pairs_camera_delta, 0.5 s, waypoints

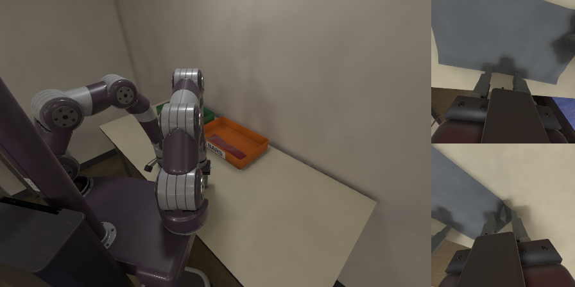R -68 180 953, 2 78 62, 100 2 -7, 36. L -219 166 977, 2 78 62, 62 48 -62, 49. Base. Camera 760, -3 -78 -62

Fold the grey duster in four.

R: position x=+1 y=+9 z=+7 | L: position x=+1 y=+10 z=+11 rotation rx=+0.1 ry=+0.3 rz=+0.1 | base forward=+0 left=+0 turn_left=+0.0
